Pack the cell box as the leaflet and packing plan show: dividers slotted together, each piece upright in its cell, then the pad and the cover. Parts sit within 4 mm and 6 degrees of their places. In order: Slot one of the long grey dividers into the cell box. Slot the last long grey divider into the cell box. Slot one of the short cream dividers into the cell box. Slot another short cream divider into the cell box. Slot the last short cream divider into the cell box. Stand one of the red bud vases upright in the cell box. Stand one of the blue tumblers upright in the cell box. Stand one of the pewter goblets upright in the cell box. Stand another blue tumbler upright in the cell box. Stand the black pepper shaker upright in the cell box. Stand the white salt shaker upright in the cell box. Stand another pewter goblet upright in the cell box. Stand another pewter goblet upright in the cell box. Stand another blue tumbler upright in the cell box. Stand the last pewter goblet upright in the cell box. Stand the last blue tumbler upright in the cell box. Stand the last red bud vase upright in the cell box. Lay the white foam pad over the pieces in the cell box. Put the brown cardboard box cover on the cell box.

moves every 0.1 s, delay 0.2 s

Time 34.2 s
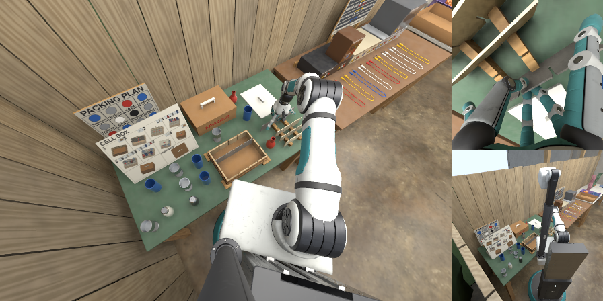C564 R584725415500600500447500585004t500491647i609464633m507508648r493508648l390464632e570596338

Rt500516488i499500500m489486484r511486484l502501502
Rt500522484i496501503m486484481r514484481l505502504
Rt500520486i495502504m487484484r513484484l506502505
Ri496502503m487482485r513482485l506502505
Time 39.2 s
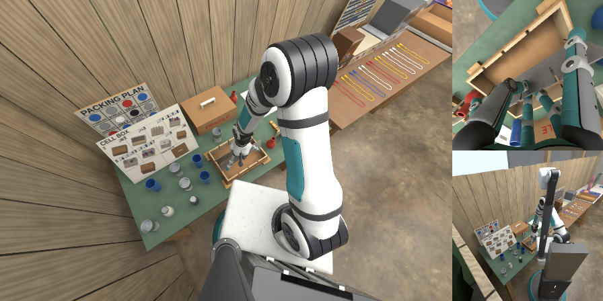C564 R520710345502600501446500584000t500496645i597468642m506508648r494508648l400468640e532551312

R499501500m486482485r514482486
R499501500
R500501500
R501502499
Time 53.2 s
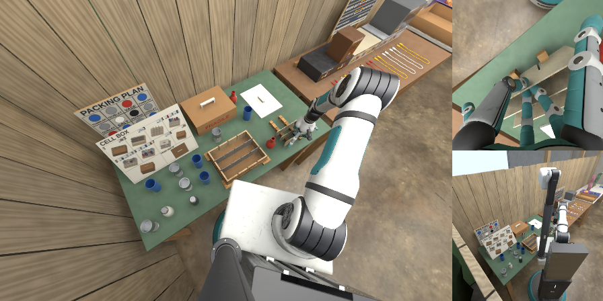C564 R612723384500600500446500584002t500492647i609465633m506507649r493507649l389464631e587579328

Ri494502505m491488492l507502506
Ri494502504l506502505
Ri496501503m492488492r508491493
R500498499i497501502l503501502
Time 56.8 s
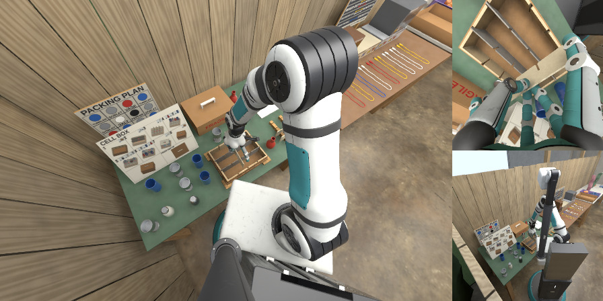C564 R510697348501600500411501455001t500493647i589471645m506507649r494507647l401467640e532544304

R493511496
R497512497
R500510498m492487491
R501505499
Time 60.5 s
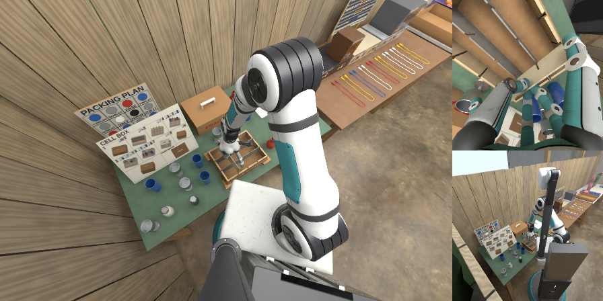C564 R505707344497600492413493452001t500493647i589471645m506506648r494507647l401467640e526552310

R501502499t501510495m490487491
Rt501510495
R501501499t501510495
R501501499t501510494
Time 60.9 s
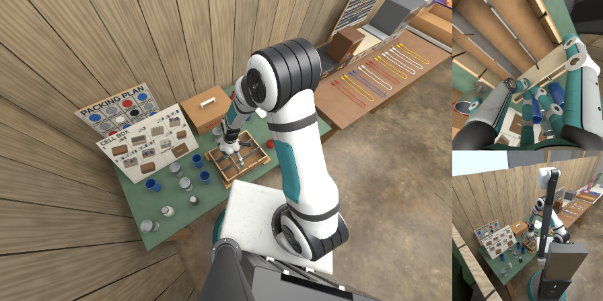C564 R505708344497600492413493452001t500493647i589471645m506506649r494507647l401467640e526552311

R501502499t501510494
Rt501510494
R500501499t501509494
R500501499t501509494
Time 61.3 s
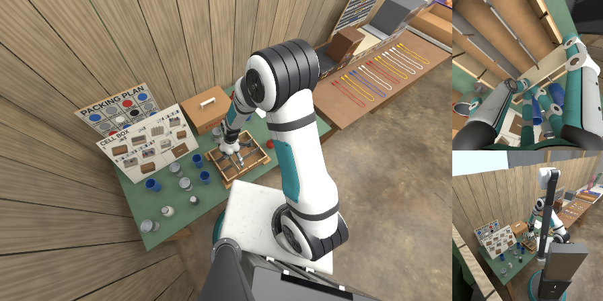C564 R505709344497600492413493452001t500493647i589471645m506506649r494507647l401467640e526553312

R501501499t501509494
R501501499t501510495r507491494
R500501499t501510495
R500501499t501510495
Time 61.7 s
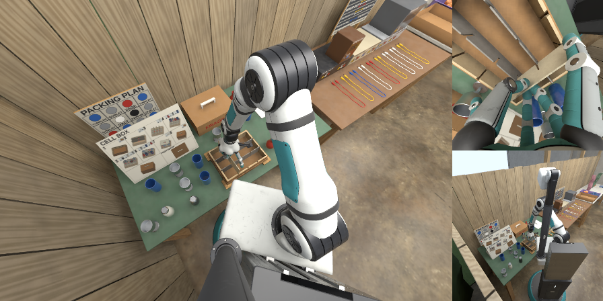C564 R505710344497600492413493452001t500492647i589471645m506506649r494507647l401467640e526554312

R501502499t501510494
R501502499t501510494
R501503499t501510494
R501504499t501510494
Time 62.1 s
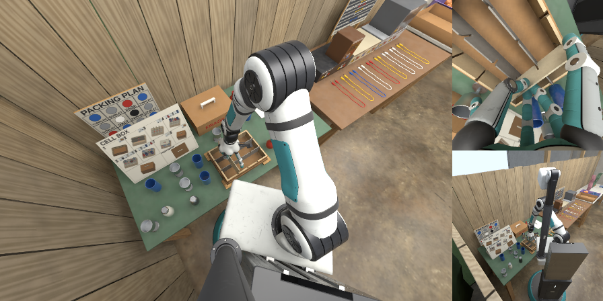C564 R505711344497600492413493452001t500492647i589471645m506506649r494507647l401467640e525554313

R500504499t501510494
R500498499t501510494
Rt501510494
Rt501510494
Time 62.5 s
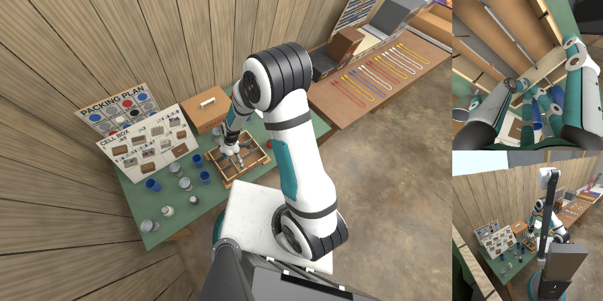C564 R505713344497600492413493452001t500492647i589471645m506506649r494507647l401467640e525556314

Rt501510494
Rt501510494
Rt501510494m490487490
Rt501510494
Rt501510494
Rt501510495
Rt501510495
Rt501510495
Rt501510494r508492493
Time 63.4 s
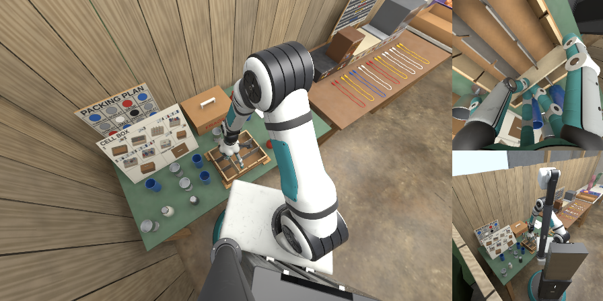C564 R505712344497600492413493452001t500492647i589471645m506505649r494507647l401467640e525555313

R500500500499500499500t501510494
R500501500498501498500t501510494
R500501500498501498500t501510495m490488491r507492494
R500501501498500499500t502510495
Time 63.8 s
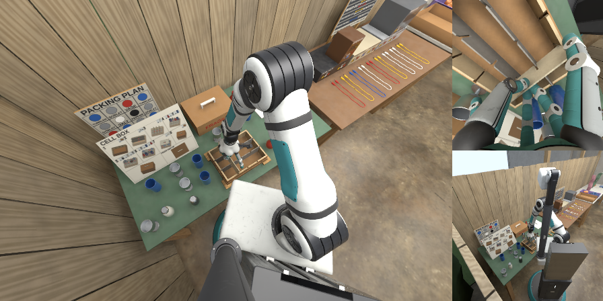C564 R505712344497600492413494452000t500492647i589471645m506505649r494507647l401467640e525555314

R500501501498500499500t502510495
R501499499500500500500t502510494
R500499500500500500500t502510494
R500499500t502510494
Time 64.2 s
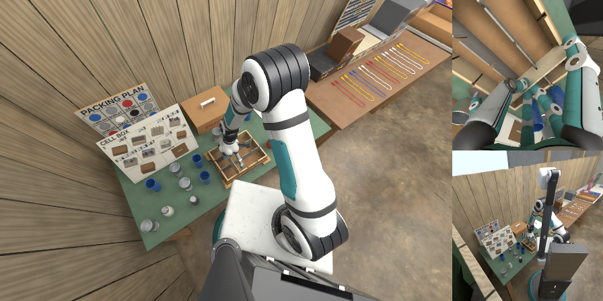C564 R505712344500599488412494453001t500492647i589471645m506506649r495507647l401467640e524557315

Rt502510494
Rt502510495
Rt502510495
R500500500500500499500t502511494m489487490
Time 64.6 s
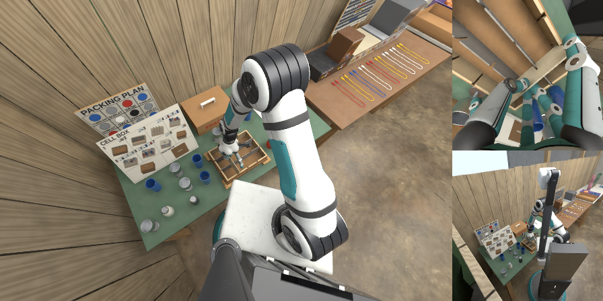C564 R505712344500599488412494453001t500492647i589471645m506506649r495507647l401467640e524557315

R500499500499500499500t502518489i502500499m486482485r511487489l499500499
R501498500t502522484i501500499m483479481r513483485
R502498499t502522484m483478481l501500500
Rt502522485i499500500m482477482r513483485l503501502
Rt502521485l505502503
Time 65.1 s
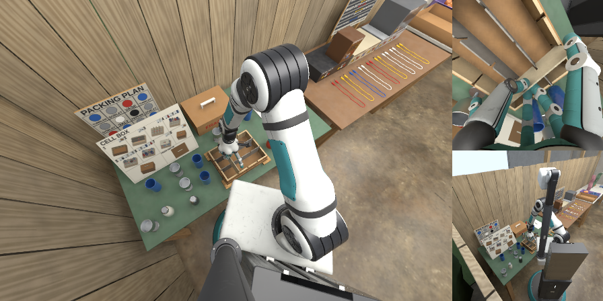C564 R505712344501599487412494453000t500493647i590471645m506505649r495507646l401468640e524557315

Rt502521485l505502503
R501499498499500499500t502522485m483477481r514483485l503501502
Rt502522484l503501501
R501500499498500499500t502522484
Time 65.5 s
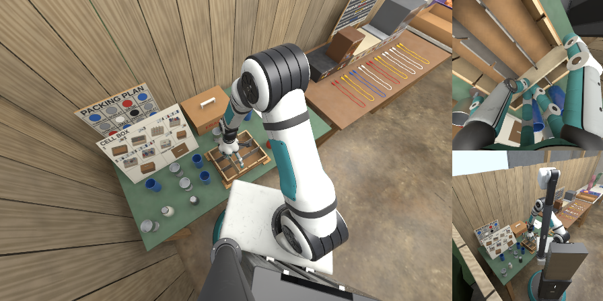C564 R505712344501599487412494453000t500493647i589471645m505505649r495506646l405469642e524557314

R501500500497500499500t502522485
R501501500498500499500t502522485l503501501
R500501500499500499500t502522485
Rt502522485
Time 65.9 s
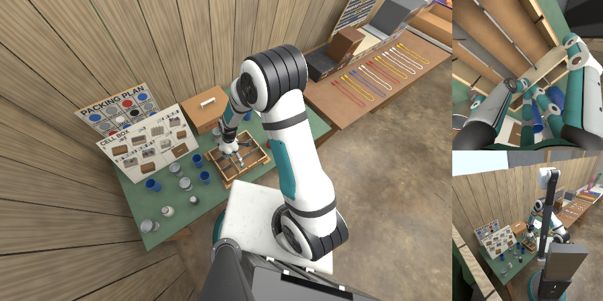C564 R505712344502599484412494453000t500493647i589471645m505505649r495506646l408470644e524558315

R501500500t502522485
R501500499t502522485
Rt502522485r513484486
Rt502522485m483477480
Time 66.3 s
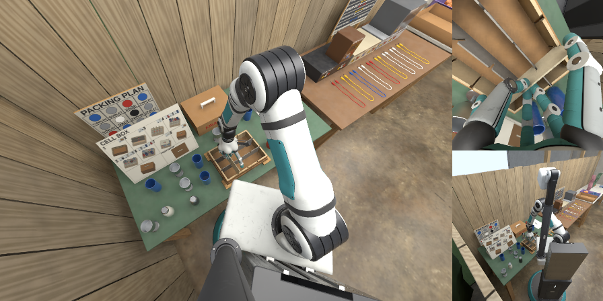C564 R505713344503598483412495453000t500493647i589471645m505505649r495506646l410471644e523559316

Rt502522485
Rt502522485
Rt502522485
Rt502522485
Rt502522485
Rt502522485
Rt502522485
R501500499t502522485
R501502500t502522485
R501503500t502522485m482477480
R501503499t502522485
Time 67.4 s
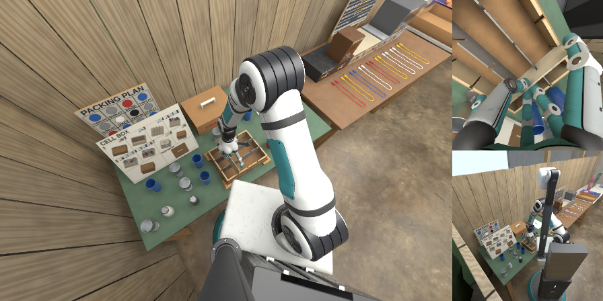C564 R505713344503598483412495453000t500492647i589471645m505505649r495506646l410471645e523559316

R500503499t503522485
R500504499t503522485
R501505499t503522485
R501505499501500500500t503522485
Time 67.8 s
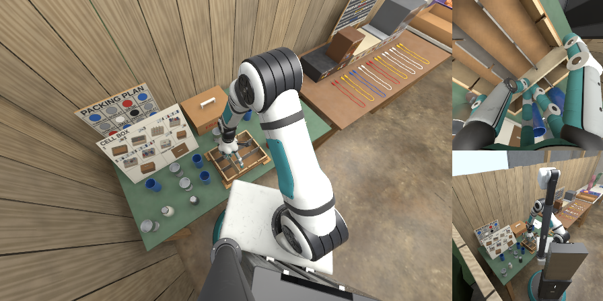C564 R505715345503598483412494453000t500492647i589471645m505505649r495506646l410471645e523560317

R501505498502500501500t503522485
R501498499500500500500t503522485
Rt503522485m482476479
Rt503522485r513484487
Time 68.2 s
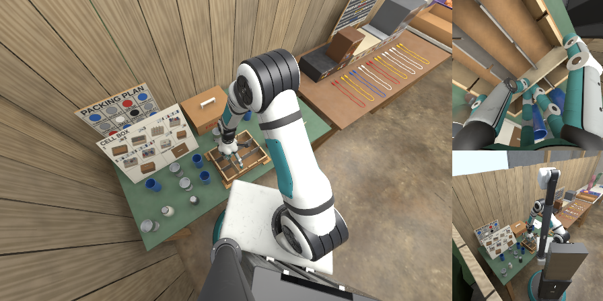C564 R505716345502599484412495453000t500493647i589471645m505505649r495506646l410471645e522561318

R501499498t503522485
Rt503522485
Rt503522485
Rt503522485
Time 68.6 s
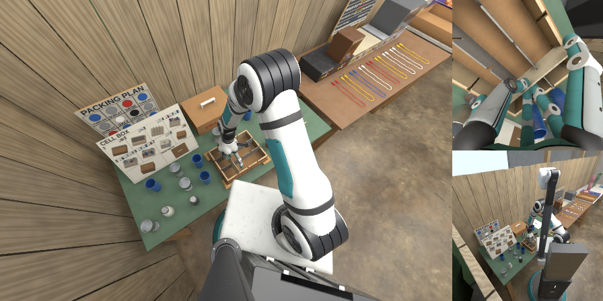C564 R505716345503599483412495453000t500492647i589471645m505505649r495506647l410471645e523561317

R501499499501500500500t503522485
Rt503522485
Rt503522485
Rt503522485
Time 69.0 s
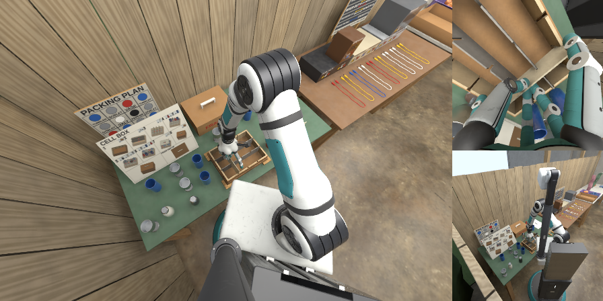C564 R505716344503599484412495453000t500492647i589471645m505505649r495506647l410471645e523561317

Rt503522485
Rt503522485
R500500498t503522485r512485487
R500501498501500501500t503522485
R501502498t503522485
Rt503522485
R501501499t503522485
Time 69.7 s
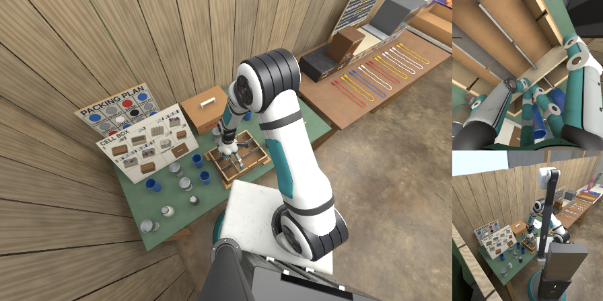C564 R505716344502599484412495453000t500492647i589471645m505505649r495506647l410471645e522561317

R501501500501500500500t503522485m482476478
R500502500501500501500t503522485
R500502499501500501500t503522485
Rt503522485
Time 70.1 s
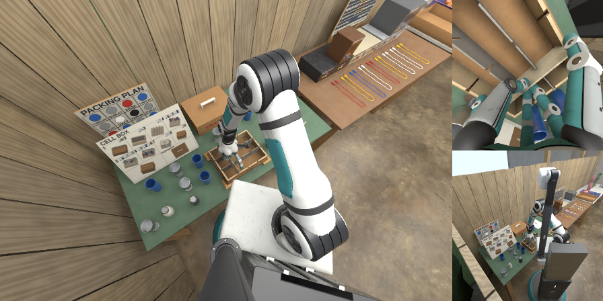C564 R505717344502599485412495453000t500492647i589471645m505505649r495506647l410471645e522561317

R501501499501500500500t503522485
R501502499501500501500t503522485
R502502499501500501500t503522485
Rt503522485
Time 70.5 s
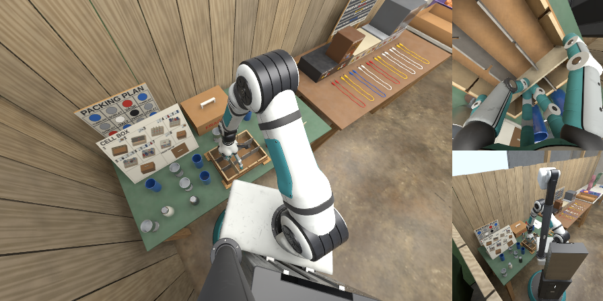C564 R505718345501599486412495453000t500492647i589471645m505504649r495506647l410471645e522562318

R501499499t503522485
R501499499t503522485
Rt503522485
Rt503522485
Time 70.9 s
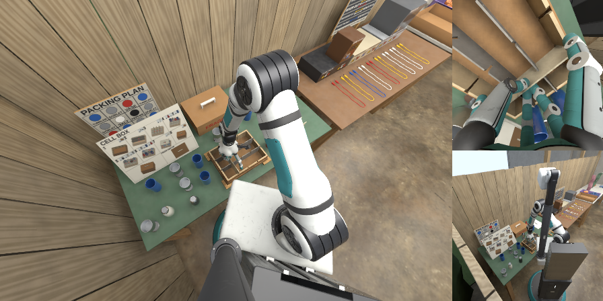C564 R505719344501599487412494453000t500492647i589471645m505505649r495506647l410471645e522562318

Rt503522485
Rt503522485
Rt503522485
Rt502514492m489484488r507490493
Rt500502499m498497498r501498499
Rt500499500m500501499r500501500
Rm501501498
Rt500499499r500500499
Rm500500498r499500499
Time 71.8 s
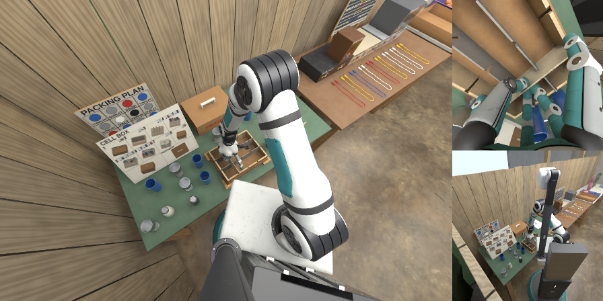C564 R505719345501599487412494453003t500491648i589471645m507507650r494508647l410471645e522562318

Rt500496499i502500499m501503498r498502499l499500499
Rt500493500i511497494m503506499r496506500l489497494
Rt500491500i516495491m504508499r493510499l487496492
Rt500493500m504507500r495507500l483494489
